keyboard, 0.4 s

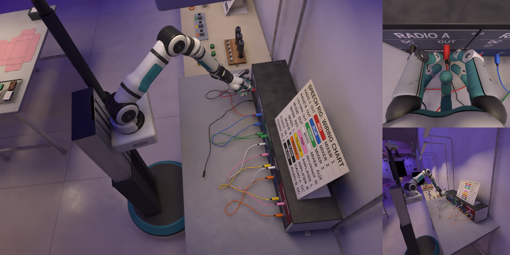R 172 1239 1024, 66 75 4, -57 54 -63, 27, tips 0 -24 147, 23 -8 147, 11 15 146, 12 -17 93, -18 -6 147. Base. Camera 2225, -11 84 53, 99 13 0

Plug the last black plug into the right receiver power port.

> a75 r22 s12 e4
